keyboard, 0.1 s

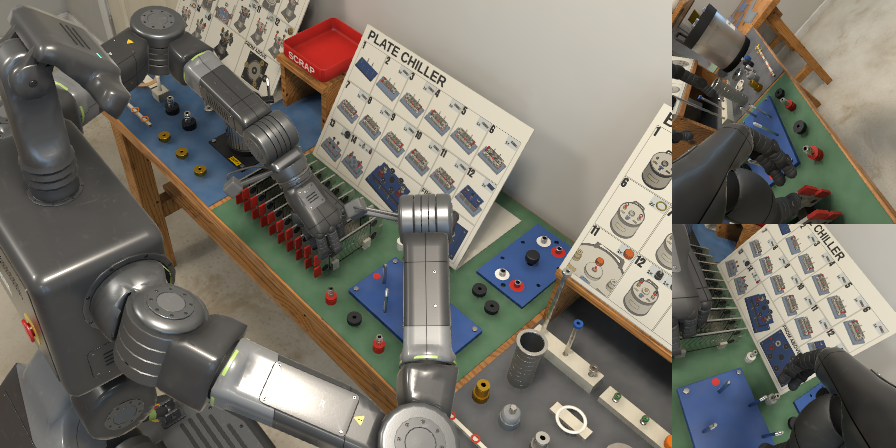R 133 938 778, 0 100 0, 25 0 97, 66, tips 15 7 124, 24 87 125, 7 87 125, -10 40 66, -22 39 60. L -29 1015 853, 10 99 9, -65 0 76, 14, tips 15 -32 124, 23 -61 125, 6 -61 125, -10 -40 66, -21 -39 60. Base. Camera 1103, 0 75 67, 100 0 0

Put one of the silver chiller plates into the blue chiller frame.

R> x1 L> d1 f6 w2 x1
